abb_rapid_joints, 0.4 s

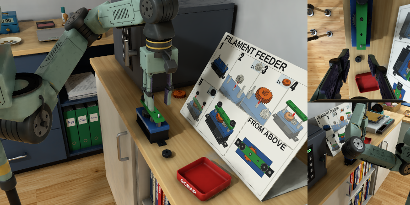R joints -57 113 59 115 55 106 17, 577 -55 1005, 0 0 -100, 100 6 0, 40. Torso joints 559. Base. Camera 343 -724 1405, 27 82 -50, 95 -31 0
MoveAbsJ [-56.6,112.8,59.0,114.7,55.1,105.6,17.1], vmax, fine, tool0;
g_MoveTo 39.8;
Set_torso [559.5];
Set_base [0.0,0.0,0.0];

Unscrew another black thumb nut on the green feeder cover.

MoveAbsJ [-63.3,109.4,56.7,115.6,56.5,109.1,22.6], vmax, fine, tool0;
